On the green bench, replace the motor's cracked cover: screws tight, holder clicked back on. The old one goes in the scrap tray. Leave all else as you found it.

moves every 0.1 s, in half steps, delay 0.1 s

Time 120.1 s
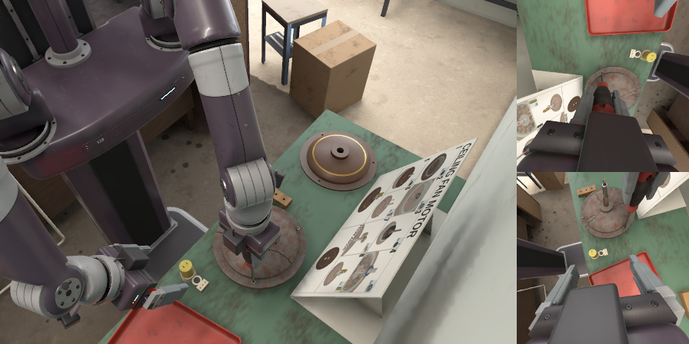C553 R457667321539582542573500432094e419558323 L495669329500600500417499556033e477564377

L503502501499420498500
L506502501500420500500
L508502504498420501500
L506502501500420500500
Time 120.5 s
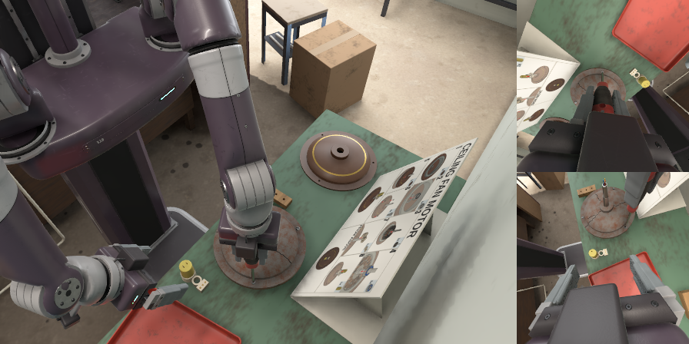C553 R457667321539582542573500432094e419558323 L496669329500600500400500500033e478565377

L503500505499420498500
L503500505499420498500
L502500506499420498500
L505500507500420500500
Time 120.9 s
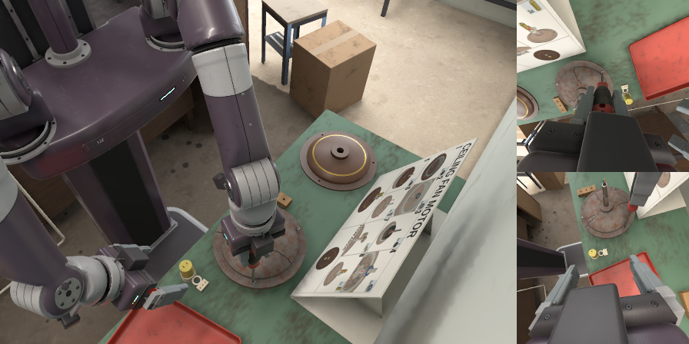C553 R457667321539582542573500432094e419558323 L497669329500600500417500444033e478564377

L503500508500420500500
L502502506500420500500
L500502507500420500500
L500502507500420500500
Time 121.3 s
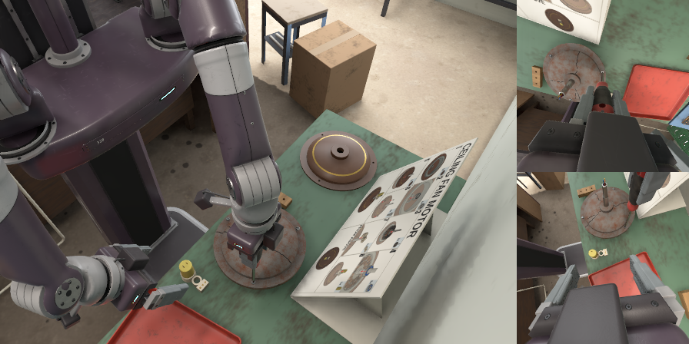C553 R457667321539582542573500432094e419558323 L497669330500600500462500408033e479564378

L500502507500420500500
L502502506501420502500
L499502506500420500500
L499502506500420500500
